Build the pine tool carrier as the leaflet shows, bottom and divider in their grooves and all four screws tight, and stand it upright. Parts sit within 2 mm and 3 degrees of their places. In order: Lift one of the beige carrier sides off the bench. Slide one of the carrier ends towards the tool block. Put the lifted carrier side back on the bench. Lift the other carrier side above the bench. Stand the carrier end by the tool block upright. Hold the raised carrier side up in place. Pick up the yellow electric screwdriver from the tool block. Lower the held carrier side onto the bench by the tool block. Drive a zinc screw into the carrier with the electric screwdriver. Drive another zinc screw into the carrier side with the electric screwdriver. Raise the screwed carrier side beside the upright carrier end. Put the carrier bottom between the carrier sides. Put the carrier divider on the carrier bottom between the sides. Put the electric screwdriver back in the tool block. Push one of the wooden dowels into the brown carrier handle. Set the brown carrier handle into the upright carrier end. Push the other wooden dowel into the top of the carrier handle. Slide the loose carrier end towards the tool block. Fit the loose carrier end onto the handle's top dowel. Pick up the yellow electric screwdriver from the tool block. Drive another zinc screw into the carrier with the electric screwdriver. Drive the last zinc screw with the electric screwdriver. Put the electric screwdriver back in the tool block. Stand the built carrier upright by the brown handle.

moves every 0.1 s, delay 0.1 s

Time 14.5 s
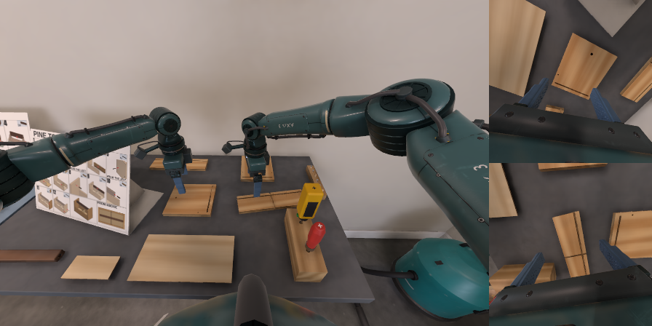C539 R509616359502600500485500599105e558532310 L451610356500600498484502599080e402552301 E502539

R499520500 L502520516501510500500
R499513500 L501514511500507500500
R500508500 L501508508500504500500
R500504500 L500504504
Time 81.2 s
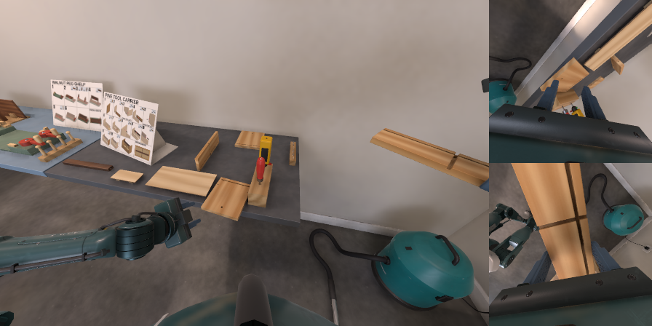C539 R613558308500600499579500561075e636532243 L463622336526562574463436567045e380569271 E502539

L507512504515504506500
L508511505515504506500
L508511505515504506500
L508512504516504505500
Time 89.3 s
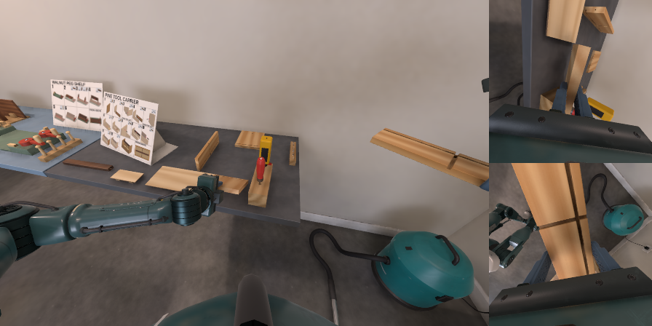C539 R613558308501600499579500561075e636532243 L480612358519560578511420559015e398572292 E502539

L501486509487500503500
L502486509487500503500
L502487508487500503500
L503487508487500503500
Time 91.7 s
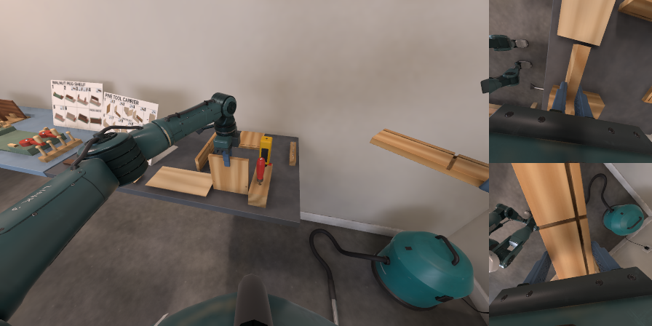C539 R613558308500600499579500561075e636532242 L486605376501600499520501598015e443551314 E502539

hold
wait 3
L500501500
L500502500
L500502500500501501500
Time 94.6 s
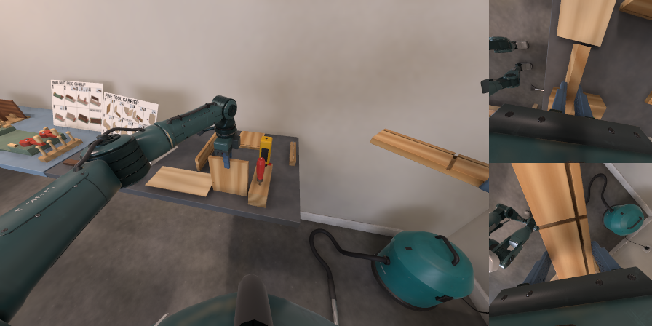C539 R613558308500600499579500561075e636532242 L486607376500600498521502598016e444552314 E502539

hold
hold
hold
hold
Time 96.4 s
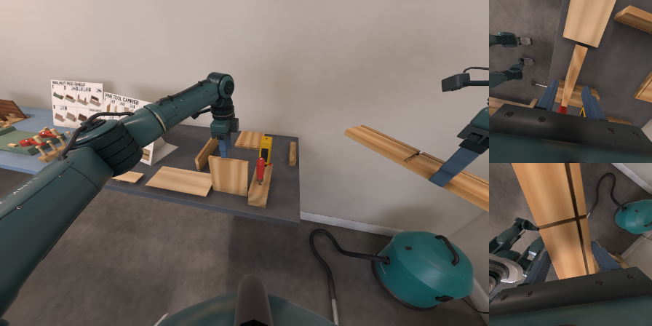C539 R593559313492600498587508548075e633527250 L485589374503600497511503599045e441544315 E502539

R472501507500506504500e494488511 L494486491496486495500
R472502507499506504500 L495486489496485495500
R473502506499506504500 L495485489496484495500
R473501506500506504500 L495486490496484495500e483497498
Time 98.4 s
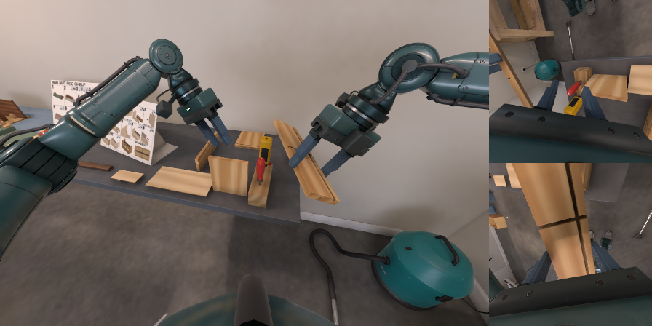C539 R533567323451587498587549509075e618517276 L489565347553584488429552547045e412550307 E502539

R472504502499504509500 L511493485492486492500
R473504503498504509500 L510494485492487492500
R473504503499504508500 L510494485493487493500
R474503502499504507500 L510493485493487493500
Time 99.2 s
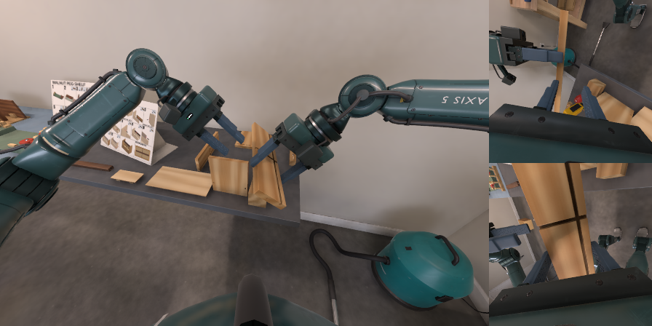C539 R513570325434575501575566499075e613520284 L498559335572569495431572506045e404557301 E502539

R493501500500501502500 L505496494497494496500
R495501500 L503498497498496498500
R498500500500500501500 L501499499
hold
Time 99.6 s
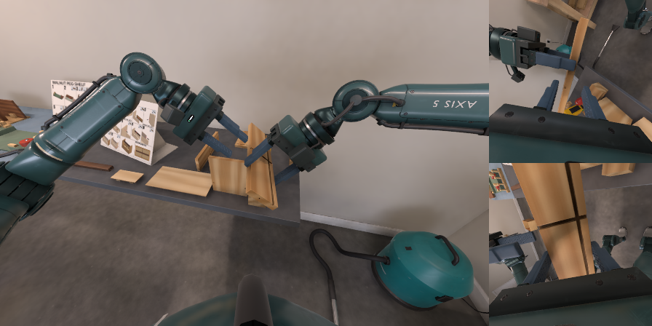C539 R510570325433574501574567498075e612520286 L500558333575566498434575499045e403558301 E502539

hold
L502501500
L504502500
L507505500
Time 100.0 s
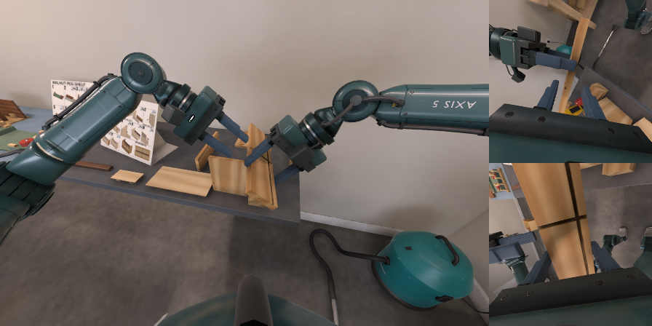C539 R510570325433574501574567498075e612520286 L500558333575566498434575499045e403558301 E502539

L510508500500500501500
L514510499500500502500
L516512499
L517513499500500501500
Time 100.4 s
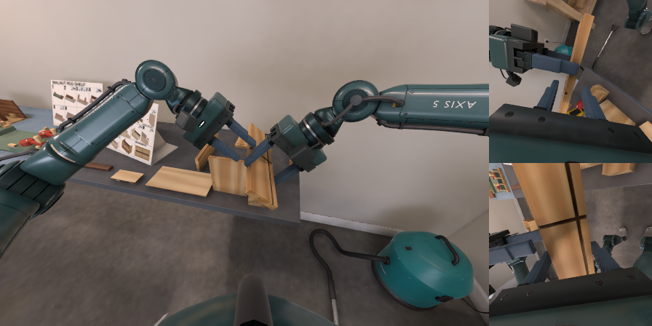C539 R510570325433574501574567498075e612520286 L506562333574568498432574499045e407559303 E502539

L517515499500500501500
L516514499
L515514498
L512513498
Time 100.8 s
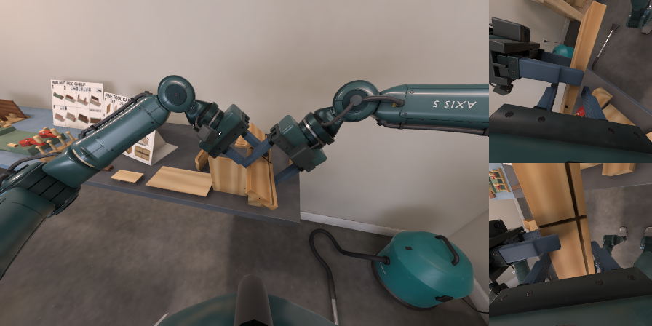C539 R510570325433574501574567498075e612520286 L513568332573568497432573499045e411561304 E502539

L510510499
L507507500
L505504501
L502502500
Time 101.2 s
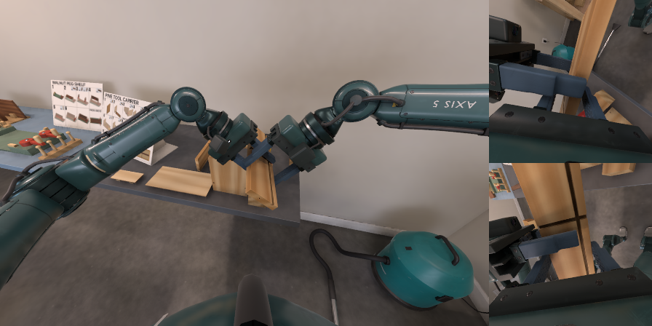C539 R510570325433574501574567498075e612520286 L516572332573568498432573499045e413563305 E502539

hold
hold
hold
L500500500500500500460
L500500500500500500460
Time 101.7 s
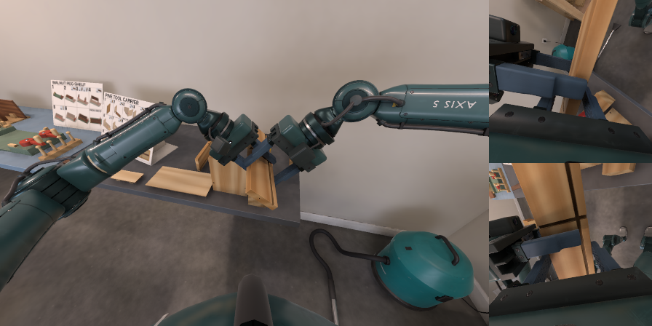C539 R510570325433574501574567498075e612520286 L516572332573568498432573499042e413563305 E502539

L500500500500500500460
L500500500500500500467
hold
hold
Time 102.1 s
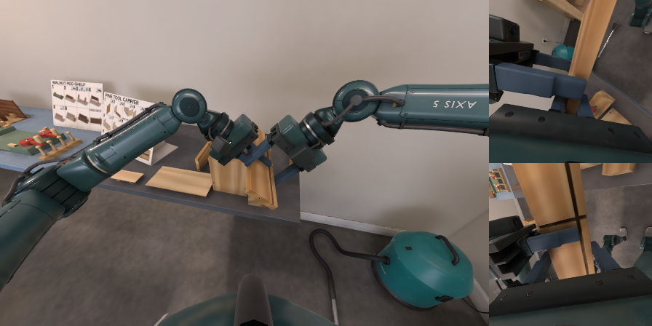C539 R510570325432573501573568498075e612521285 L516572332574568498432574499015e413563305 E502539

hold
R500500500500500498500
hold
hold
R500501500500500499523
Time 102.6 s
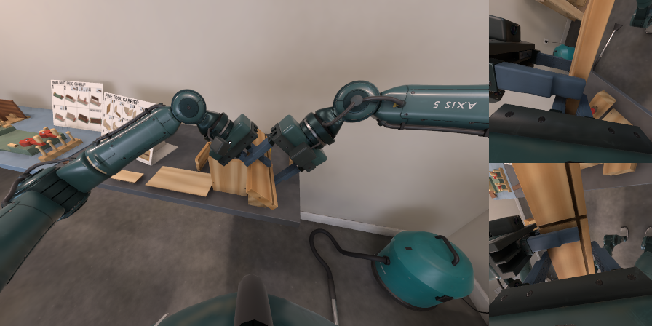C539 R510570325432573501573568498075e612520285 L516572332574567497433574499015e413564305 E502539

hold
hold
hold
hold
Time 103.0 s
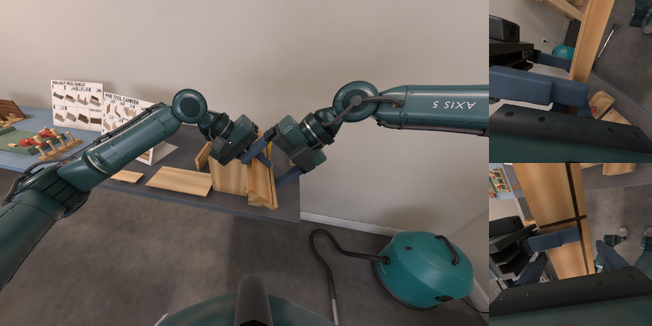C539 R510570325433574501574567498098e612520286 L516572332573568497432573499015e413563305 E502539

hold
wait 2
R502498500 L500500500
R504495500 L499502500e497497499
R508491500 L497504500
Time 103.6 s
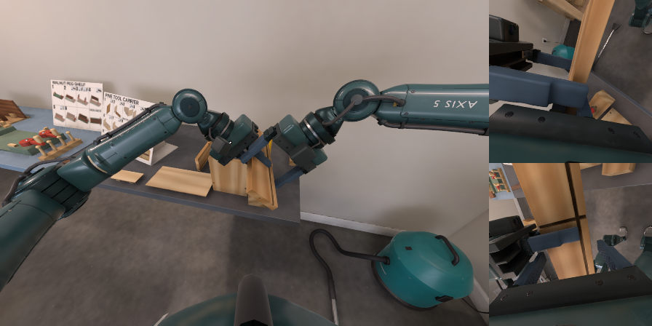C539 R511569325433574501574567498098e612520285 L516573332573568497432573499015e413563305 E502539

R512487499 L495505500
R516483499 L492506500500500501500
R518481499501499500500 L490506500501501502500
R518482498501497499500 L486506499501502505500
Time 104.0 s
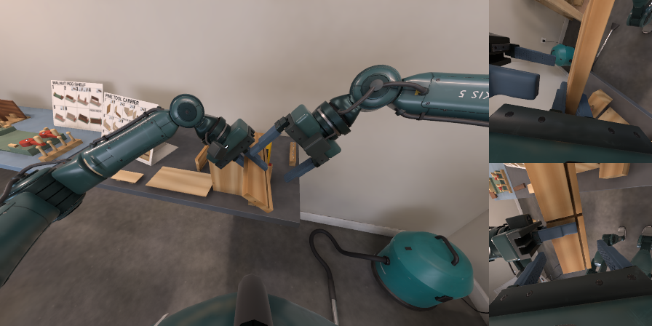C539 R517563325433574501574567499098e616520280 L513575332572569497431572500015e410564303 E502539

R518485498502495498500 L482505499501503507500
R516490498502493497500 L479502499502504510500
R514494497503491496500 L477500498503505513500
R512498497504489495500 L474499498504506515500
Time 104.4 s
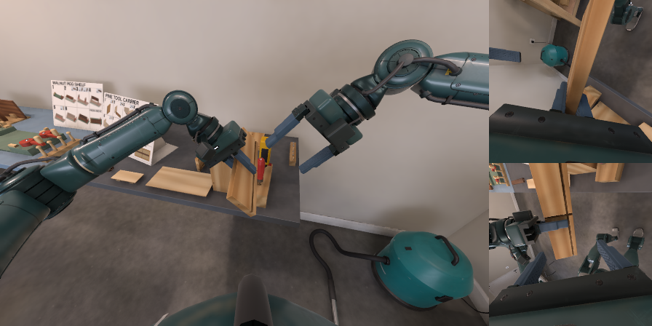C539 R524558324436577497576564508098e619520278 L504577332561579496421561506015e408560303 E502539

R510501496504488494500e498496500 L472498497503506515500
R509502496504488494500 L473498497503506515500
R510502496505488494467 L474497497503507515500
R511502496505488494500 L474497497503507515500
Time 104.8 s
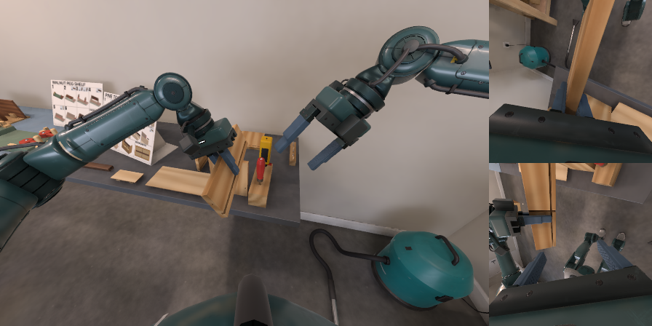C539 R529558322444582492578556526097e618518278 L493576330542591495411542517015e407553304 E502539

R511502496504488494500 L474498497503506516500
R510502496504487494500 L473498497504506516500
R510502497504487494500 L472497497504507515500e497483499
R510502497505488494500 L472496497503507514500e493480497
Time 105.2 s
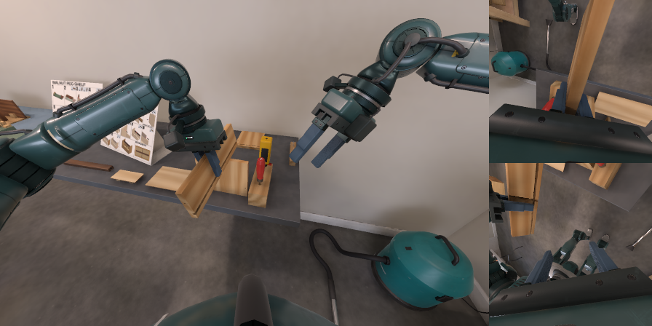C539 R533559321453587488576547544065e617518278 L480576329520598497406520527015e405547304 E502539

R510502497505488494500 L474496496503508513500e492478495
R510502497504488494500 L476497496503510511500e489480493
R510500497504488494500 L477496496502512508500e488481491
R510501497505488494500 L479497495501513504500e486484489
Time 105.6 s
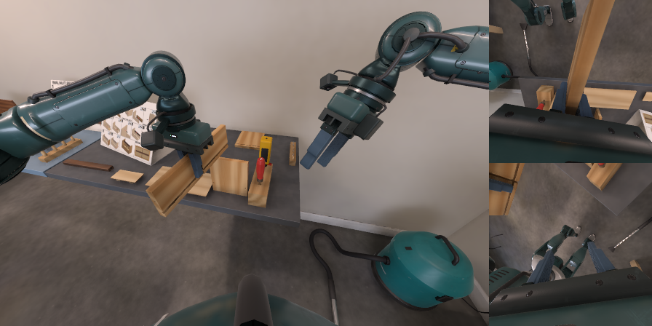C539 R538559320463592486571537560065e616517279 L469574327504600499409504542015e401538301 E502539

R511502497505488494500 L481497495501515502500e485487488
R511502497504488494500 L483498495501516501500
R511503497504488495500 L484499495500516500500
R510502497504488495500 L484499495500516500500
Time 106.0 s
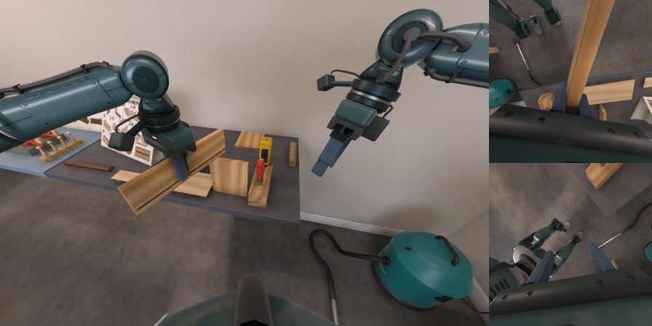C539 R542561319473595487561527575065e616517279 L461574325502600500421502561015e395536296 E502539

R511501497504488494500 L484499495500516500500
R511501497505488494500 L484499495500517500500
R510501498505488494500 L483498496500517500500
R510501498504488494500 L483497496500516500500
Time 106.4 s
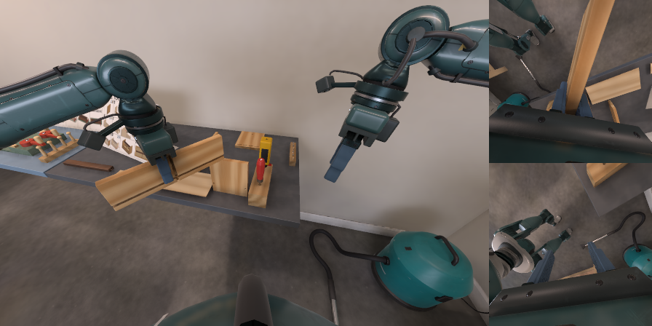C539 R547561318484598490548517586065e617516278 L454574323502600499439502579015e390537291 E502539

R510501498504487494500 L483497495500516500500
R510501498505488494500 L483498495500517501500
R510500498505488494500 L483499495500517501500
R510500498504489495500 L483499495500516500500
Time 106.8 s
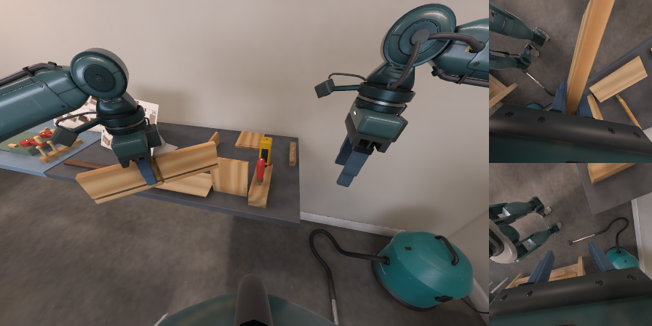C539 R551562317494600495533507594065e617516277 L447573321501600499460501592015e385538286 E502539

R509501498503490495500e502497495 L484499495500515500500
R508501499503492496500 L487499496500513500500e491499488
R506500499503493497500 L490498497500510500500
R504500499502495498500 L493498498500507500500
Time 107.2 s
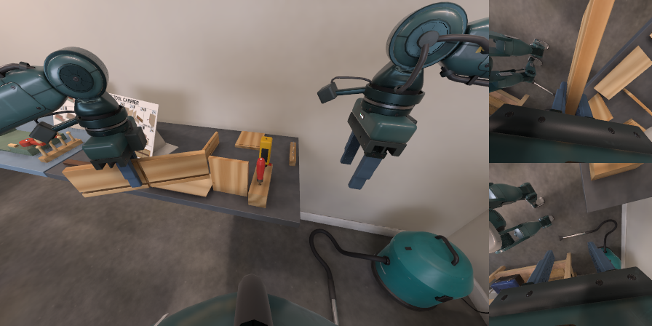C539 R554562316500600499520501598065e618515275 L441572320501600499479501598015e381538281 E502539

R503500500 L496499499500504500500
R501500500500499499500 L498499500500502500500
hold
hold
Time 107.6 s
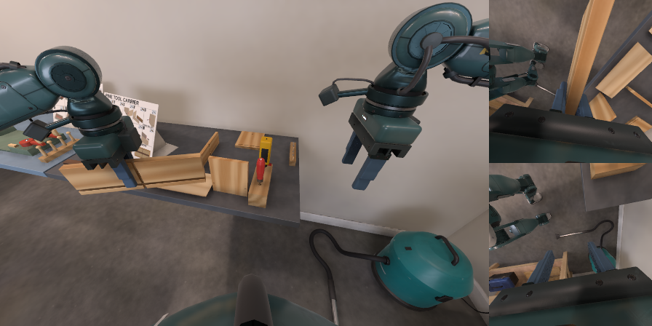C539 R555562316502600500518500598065e618515275 L440572319501600499483502599015e381538280 E502539

L500500500
hold
B505503499
B515507498
B526512497
B535517496
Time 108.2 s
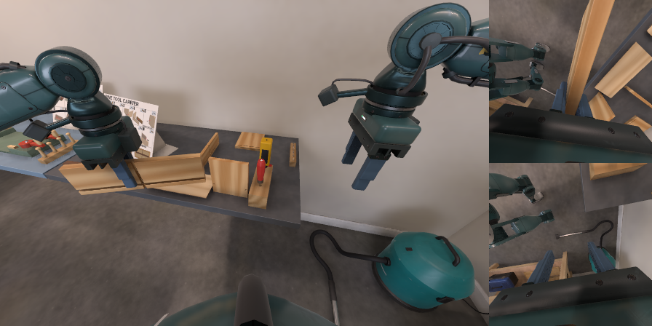C539 R555562316502600500518500598065e617515278 L439572320501600499483501599015e380538283 E502539

B544521495
B551524494
B556527494
B559528494
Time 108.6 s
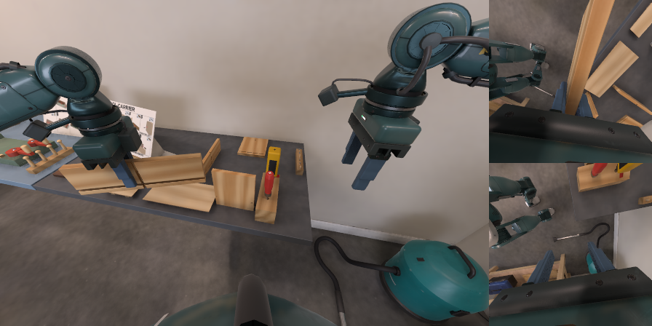C539 R555562316502600500518500598065e617515278 L440572320501600499483501599015e379538284 E502539

B560529493
B559528493
B557527493
B552525494
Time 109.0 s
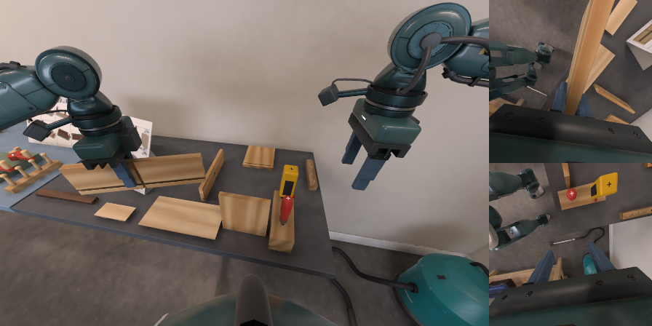C539 R555562316502600500518500598065e617515278 L440572319501600499483502599015e379538283 E502539

B546522495
B538518496
B530514496
B520509497
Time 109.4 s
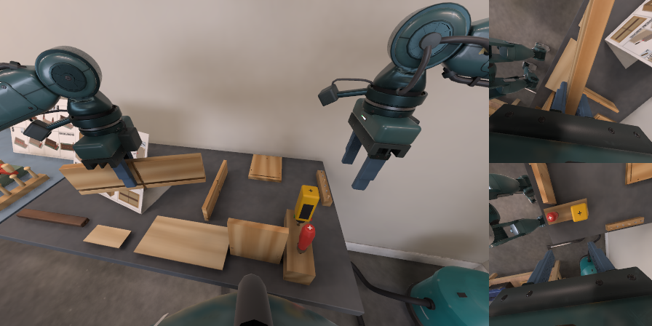C539 R555562316502600499518500598065e618515276 L440572319501600498483502599015e380538281 E502539

B509504499
hold
hold
hold
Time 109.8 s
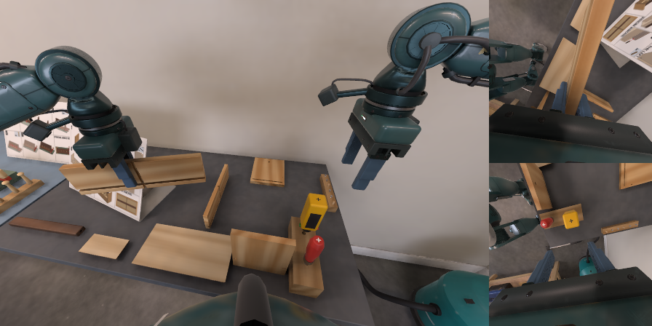C539 R555562316502600500518500598065e618515275 L440572320501600499483501599015e381538280 E502539

hold
R498503501e498505501 Le501504501
R497507502
R494513503
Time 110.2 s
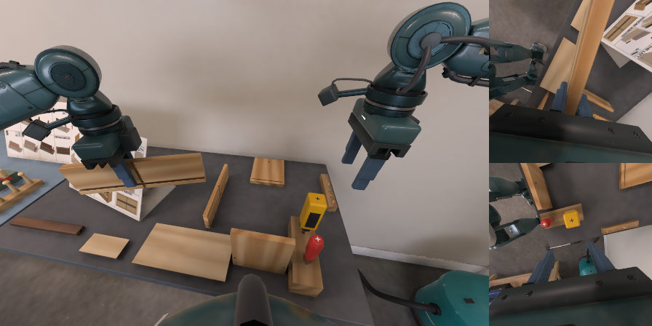C539 R554561316502600500518500598065e618515276 L440571320501600499483501599015e381538280 E502539

R491518505
R489526505
R488531507
R488533507
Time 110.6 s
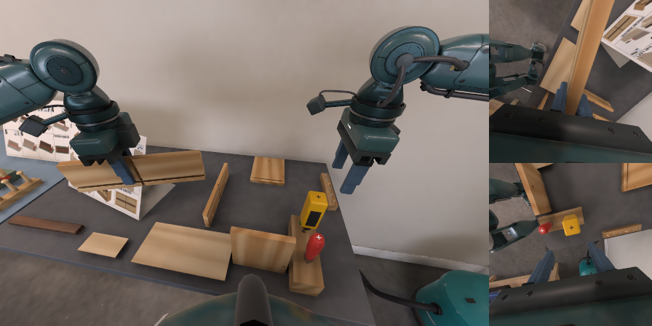C539 R551570318502600500518500598065e615517281 L440570320501600499483501599015e381537280 E502539

R489532506
R491530504e495507510
R494527502
R497525501
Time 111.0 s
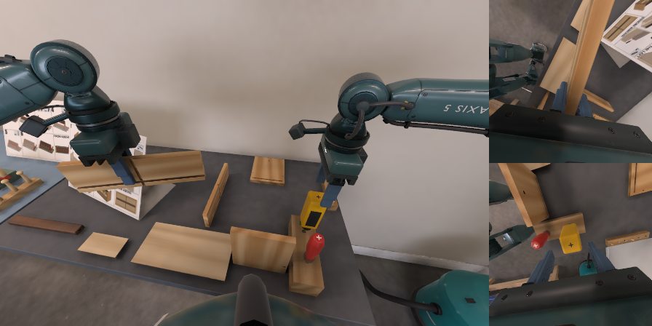C539 R546584321502600499518500598065e612521285 L440571320501600499483501599015e381538280 E502539

R499524501
R500523500
R501523500
R501522499
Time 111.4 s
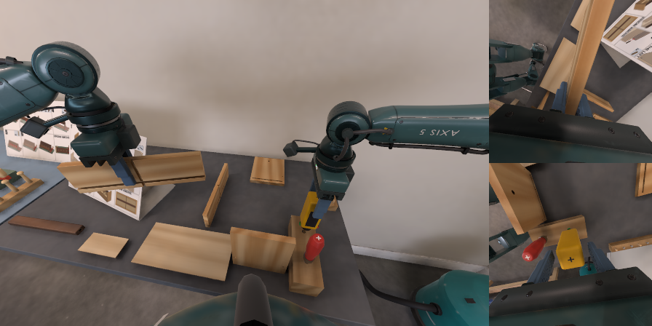C539 R546594321502600500518500598065e612526287 L440571319501600499483501599015e381538280 E502539

R500520500
R500517500
R500513500
R501509500
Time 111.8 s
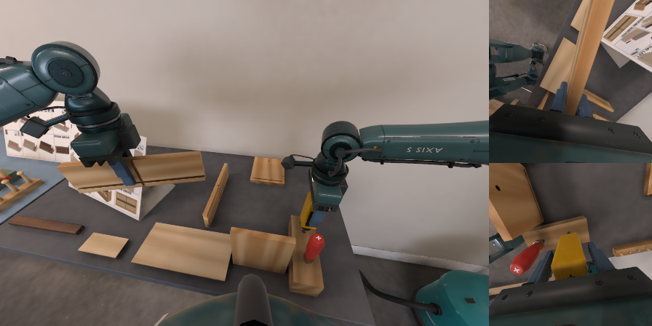C539 R546602321502600500518500598065e612530288 L440571319501600499483501599015e381538280 E502539

R500506500
R500503500
hold
hold
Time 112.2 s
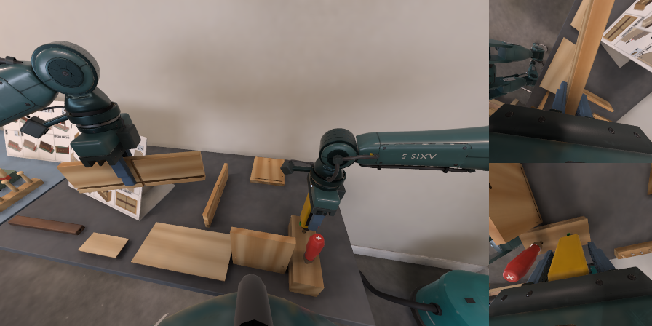C539 R546605321502600500518500598065e612530289 L440571320501600499483501599015e381538280 E502539

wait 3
R501499499
hold
R500500500
hold
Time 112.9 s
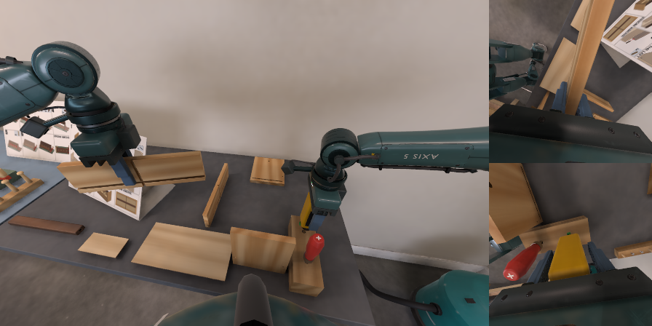C539 R546604321502600500518500598065e612530288 L440571320501600499483501599015e381538280 E502539

R499500500500499500460
R499501500500499501460e499497500
R499501500500499501460
R499501501500500500460
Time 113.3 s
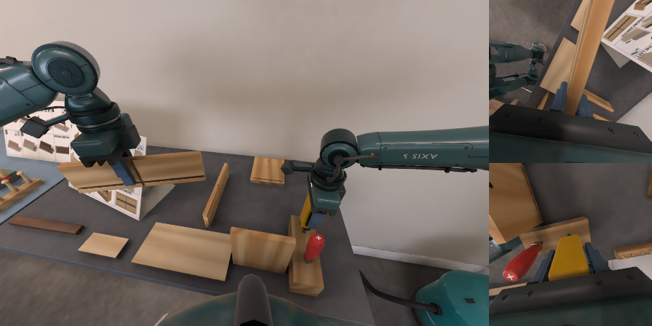C539 R546605321501600500517500599046e612530289 L440571320501600499483501599015e381538280 E502539

R500500500500500500460
R500500500500500500490
R500500500500500500490
R500500500500500500490
hold
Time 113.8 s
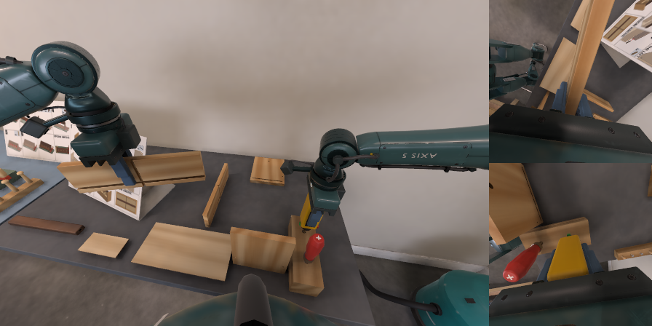C539 R546605321501600500517500599042e612530289 L440571320501600499483501599015e381538280 E502539

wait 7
R500499500
R500496500
R500492500
R500488501
R500484501
